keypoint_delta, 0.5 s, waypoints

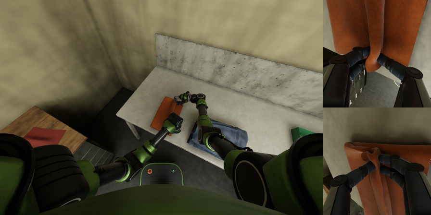R 134 820 588, -51 82 27, 75 58 -32, 3, tips 0 -10 143, 12 10 144, -12 10 144. L 42 826 318, -42 87 25, 79 49 -37, 3, tips 0 7 142, 12 -14 147, -12 -13 146. Base. Head 0 57. Camera 862, 0 84 54, 100 0 0

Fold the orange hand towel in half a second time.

R496496503478484509521517491t500481503i500517503m500517503 L494496502522514490478487511t500523504i500487500m500486500 B500500500 E501500
